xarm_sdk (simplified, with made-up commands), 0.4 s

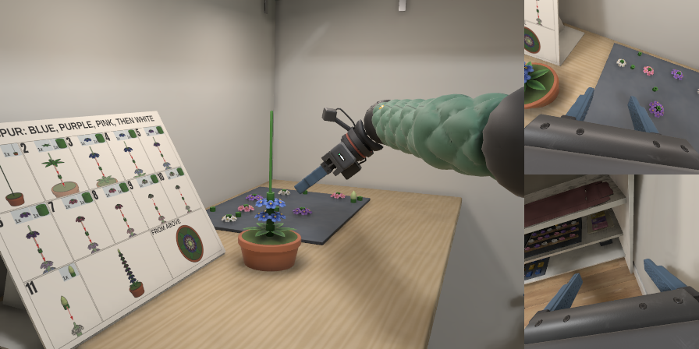R 455 -242 565, 84 0 -54, 0 -100 0, 110. L 900 216 873, 75 15 -65, 20 -98 0, 62. Base. Camera 493 1173 1082, 46 -87 -18, -88 -47 1
right.set_servo_cartesian([454.5, -241.9, 564.9, 179.8, -57.2, 0.1])
right.set_gripper_position(850)
left.set_servo_cartesian([899.9, 216.0, 873.0, -179.8, -49.7, 11.2])
left.set_gripper_position(476)
base.move(0.0, 0.0, 0.0)

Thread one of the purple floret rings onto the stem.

right.set_servo_cartesian([454.4, -241.8, 565.0, 179.8, -57.2, 0.2])
left.set_servo_cartesian([940.4, 127.2, 856.8, -179.9, -49.9, 4.9])
base.move(0.1, -0.1, 0.0)
